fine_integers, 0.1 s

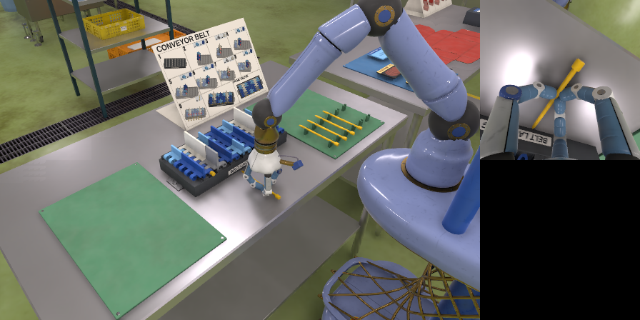R 382 326 -4, 0 0 -100, 6 100 0, 4, tips 0 -14 132, 7 4 132, -7 4 132. Base. Camera -133 914 725, 56 -54 -62, -69 -72 0
38228,32584,-396,-973,-31376,-36,425,0,-1435,13215,672,406,13234,-715,397,13225,0,0,0

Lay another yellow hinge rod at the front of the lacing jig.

38154,32673,189,-967,-31380,-40,0,0,-1065,13004,332,161,12973,-363,209,12971,-2,-17,1
